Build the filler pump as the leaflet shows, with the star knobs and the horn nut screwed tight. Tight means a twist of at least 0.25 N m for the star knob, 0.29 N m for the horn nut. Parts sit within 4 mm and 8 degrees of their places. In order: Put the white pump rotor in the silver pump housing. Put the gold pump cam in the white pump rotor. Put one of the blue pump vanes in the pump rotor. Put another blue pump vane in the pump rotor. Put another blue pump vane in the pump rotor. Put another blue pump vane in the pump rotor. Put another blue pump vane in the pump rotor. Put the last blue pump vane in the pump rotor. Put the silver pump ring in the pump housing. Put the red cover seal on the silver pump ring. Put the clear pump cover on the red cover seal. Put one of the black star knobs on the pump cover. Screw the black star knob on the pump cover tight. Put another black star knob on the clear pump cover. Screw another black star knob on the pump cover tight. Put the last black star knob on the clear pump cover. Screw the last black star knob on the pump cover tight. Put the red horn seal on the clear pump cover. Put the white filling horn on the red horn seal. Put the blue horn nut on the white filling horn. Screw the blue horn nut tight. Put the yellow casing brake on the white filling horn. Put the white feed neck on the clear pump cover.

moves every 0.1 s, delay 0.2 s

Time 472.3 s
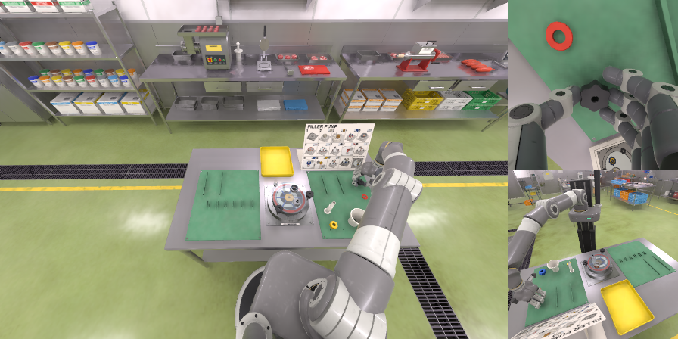C553 R665721386500600500415500552031t500473675i530520677m500528679r470520677e608616313

R500492499
R500495500m500489497r500499500
R500498500
hold
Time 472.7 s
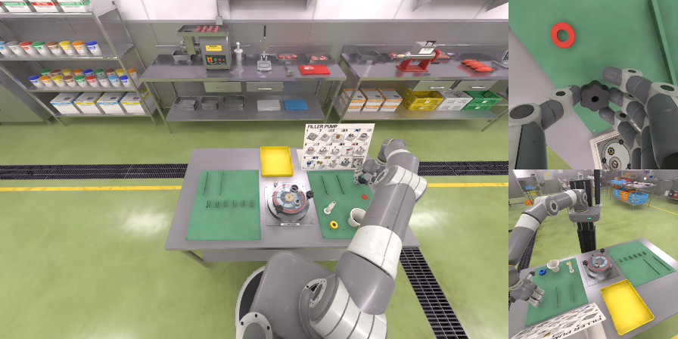C553 R665718386500600500415500552031t500473675i530520677m500528679r470520677e608613313

hold
R499491498
R497481497500498500500
R495472496500496500500
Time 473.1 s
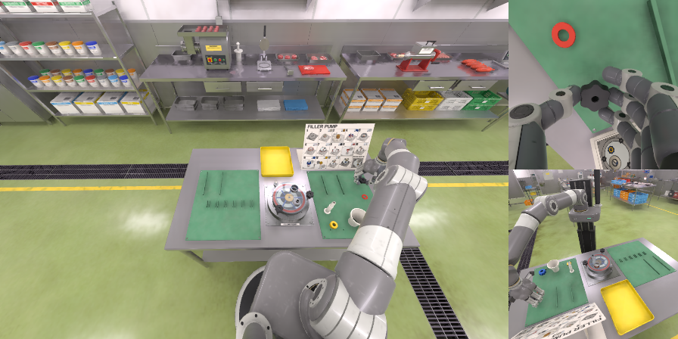C553 R665716385500600499415500552031t500473675i530520677m500528679r470519677e608611313

R494467495500495500500
R494462495500494500500
R492460495500494500500
R485465495499492500500
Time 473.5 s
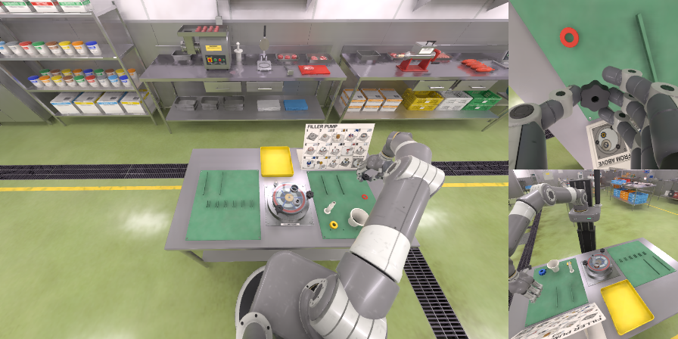C553 R663702384500600500411500546031t500473675i530520677m500528679r470519677e607596310

R476473496499489501500
R466484497499486501500
R460492496500484500500
R457498496500483500500
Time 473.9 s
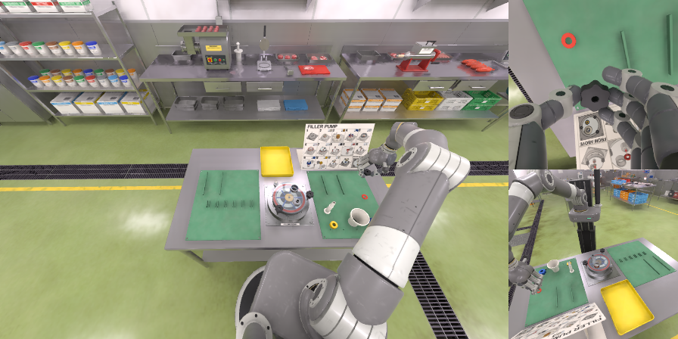C553 R653690382500600500405500530031t500473675i530520677m500528679r470519677e602581307

R456499497499482501500
R454500498499482501500
R454499498500483500500
R454498498500482500500
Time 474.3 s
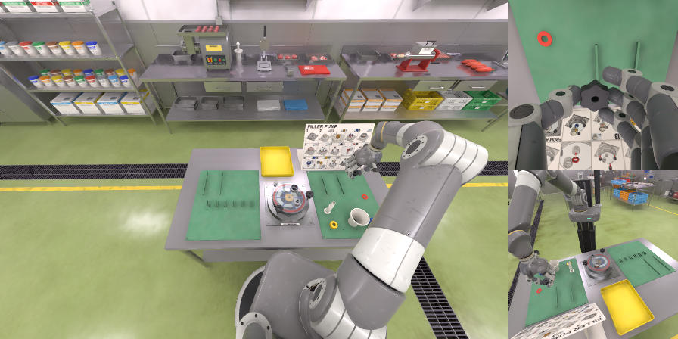C553 R633689381500600500400500504031t500473675i530520677m500528679r470519677e595570304

R455498497499482500500
R456499497499483501500
R457499498500483501500
R456499497500482501500t500506499m500488497
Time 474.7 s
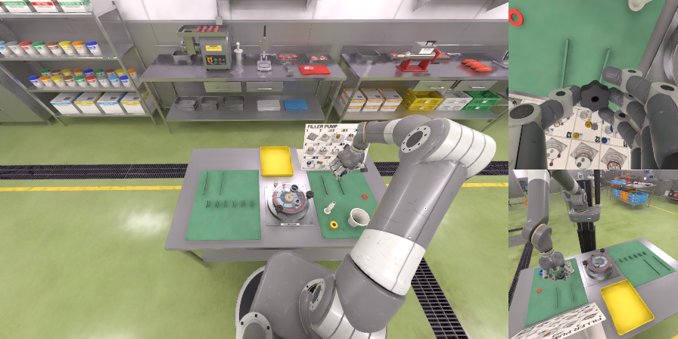C553 R613689381501600500403501477031t500473675i530520677m500528679r470519677e589563303

R455499495500482500500
R454499496500482500500
R455499497499482501500e483492501
R457499497499482501500t500508498i500499500
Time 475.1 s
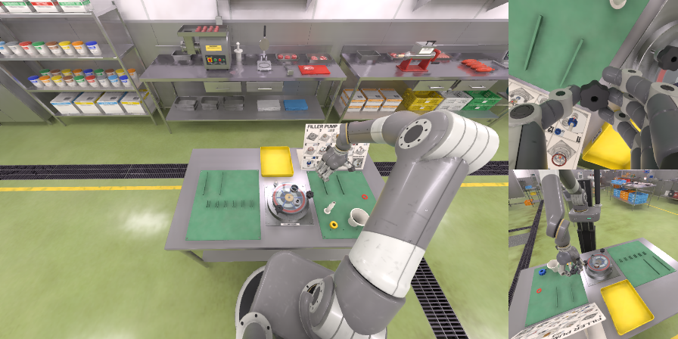C553 R593689379501600500413501451031t500473676i530520677m500528679r470519677e583558302

R457500497500483500500
R457500496500483500500
R456500496500482500500
R457501497500482501500
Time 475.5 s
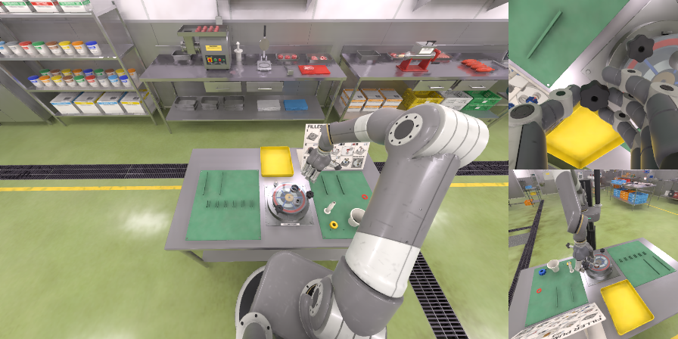C553 R574688378500600500430500429031t500473676i530519677m500528679r470519677e576555302

R456501498500482501500
R456500499500483500500
R456501498500483500500
R457504498500482500500
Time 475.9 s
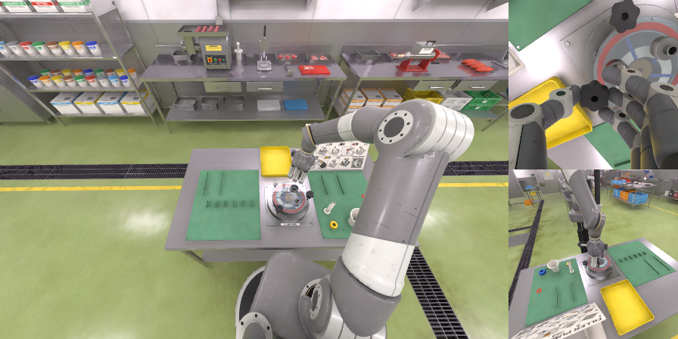C553 R554689378500600500451500413031t500473676i530519677m500528679r470519677e570554304

R462507499500482500500
R469512500500484501500
R476516501500486501500
R482516500500488500500
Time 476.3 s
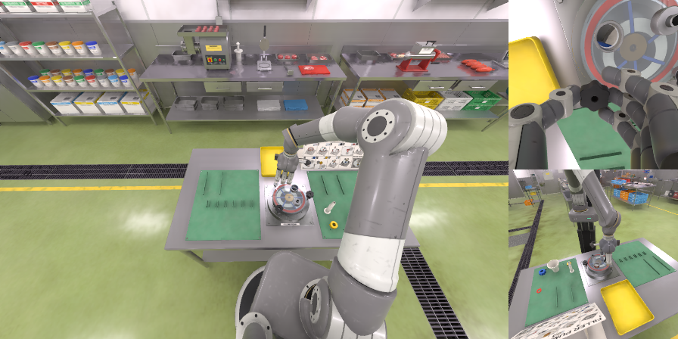C553 R537692378500600500476500403031t500473676i530519677m500528679r470519677e565557308

R487512500500491500500
R493507499
hold
hold
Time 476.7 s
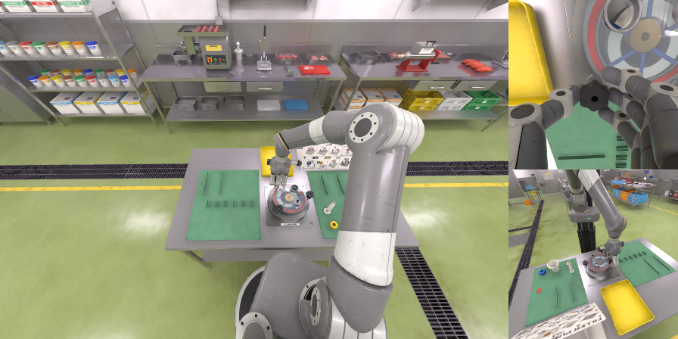C553 R531698378500600500489500401031t500473676i530519677m500528679r470519677e563561312

Rt500507498m500488496
hold
hold
hold
R500501500
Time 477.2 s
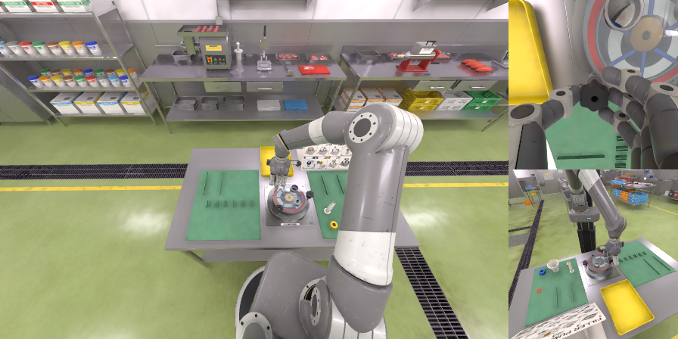C553 R531698378500600500489500401031t500473676i530519677m500528679r470519677e563561312

hold
R500502499
hold
R501501500
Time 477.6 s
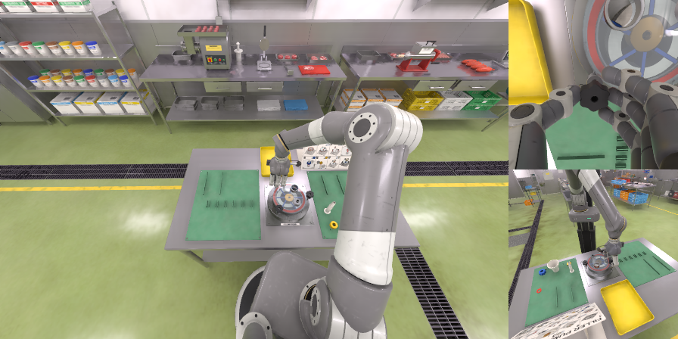C553 R531698378500600500489500401031t500473676i530519677m500528679r470519677e563561312

R501501500
R500502500
R500502500
R500502500
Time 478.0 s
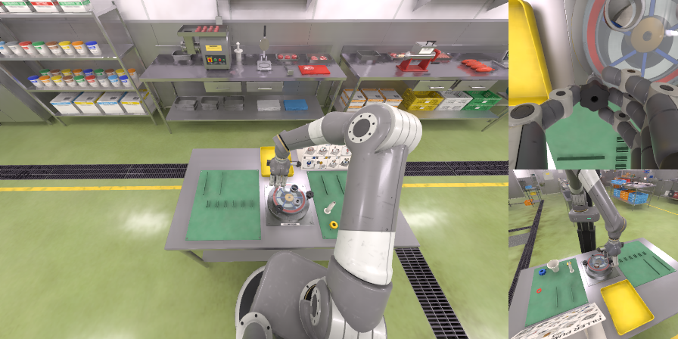C553 R531699377500600500489500401031t500473676i530519677m500528678r470519677e563561313

hold
hold
R500500500
hold
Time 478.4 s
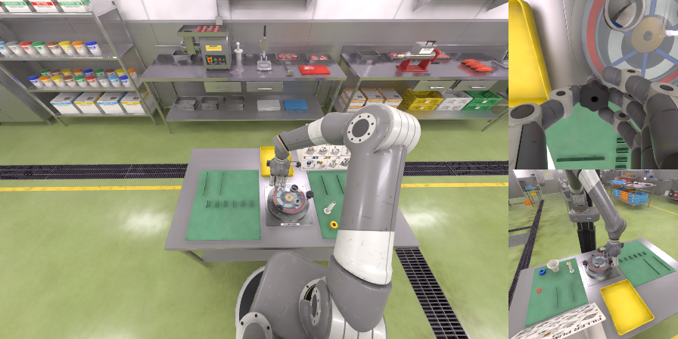C553 R531700377500600500489500401031t500473676i530519677m500528678r470519677e563562313

hold
R500501500
hold
R500502500
R500503500
R500503500
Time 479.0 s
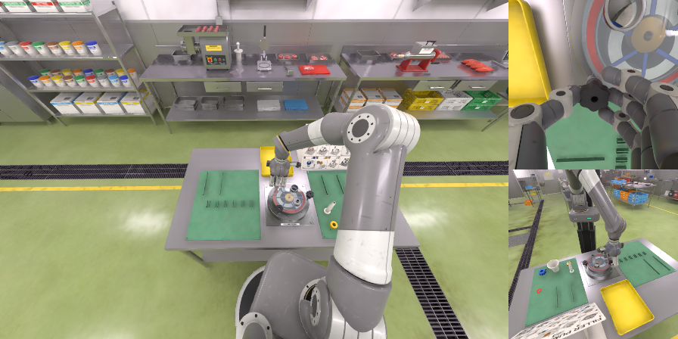C553 R531700377500600500489500401031t500473676i530519677m500528678r470519677e563562313

R500503500
R501503500
R501503500
hold
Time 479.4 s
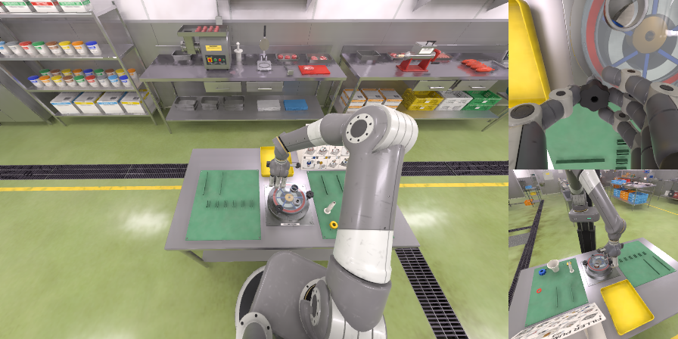C553 R531701377500600500489500401031t500473676i530519677m500528678r470519677e563563314

hold
R500502500
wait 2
R500501500500509500500
R500501500500520500500
R500501500500532499500
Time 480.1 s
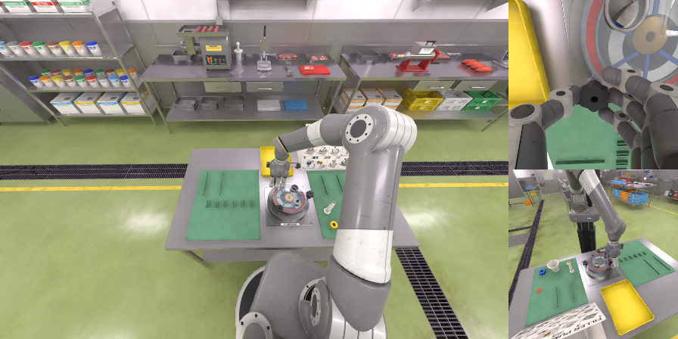C553 R531702377500600500488500401031t500473676i530519677m500528678r470519677e562563314

R501501500500542499500
R501501500501546500500
R500501499501546500500
R500501499500546500500
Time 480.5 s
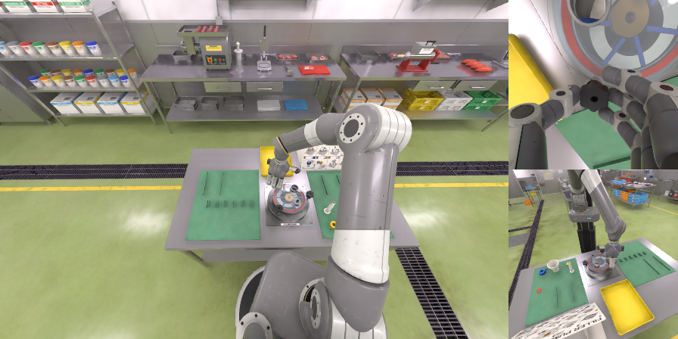C553 R532702377500600500439500420031t500473676i530519677m500528678r470519677e557561313

R500501500500546500500e480497499
R500501499500546500500
R500501499500546500500
R500501499500546500500
